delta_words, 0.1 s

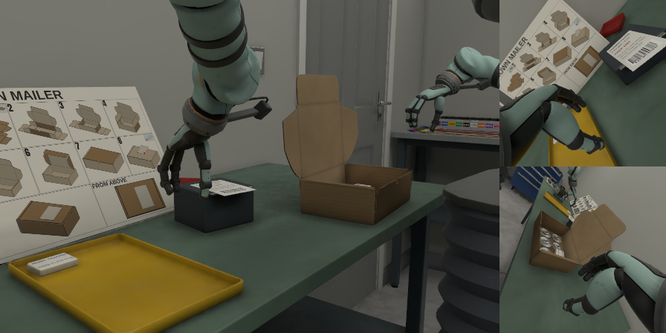R 443 109 1204, -20 98 -6, -93 -21 -29, 44, tips 13 11 105, 18 68 105, 4 67 105. L -96 165 716, 0 100 0, 76 0 -65, 56, tips 12 -5 104, 18 -73 105, 4 -74 105. Base. Camera 276, 0 18 98, 100 0 0

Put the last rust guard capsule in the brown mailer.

R up 1 tipaway 0 close 1t500500500i501500500m500500500 L left 55 down 1 near 36 tipaway 0 close 1i500499500m500500500 B500500500
